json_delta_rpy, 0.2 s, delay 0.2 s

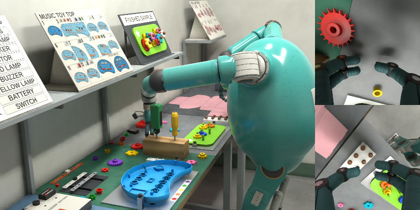R 285 -361 123, 0 0 -100, -77 64 0, 25, tips 0 -22 130, 12 21 131, -12 21 131. L 510 77 21, -1 0 -100, 37 -93 0, 25, tips 0 21 130, 12 -21 131, -12 -20 131. Base. Camera -389 1736 677, 45 -86 -25, -89 -45 -3

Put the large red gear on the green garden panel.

{"left": {"position": {"x": 4.8, "y": 28.4, "z": 8.8}}}
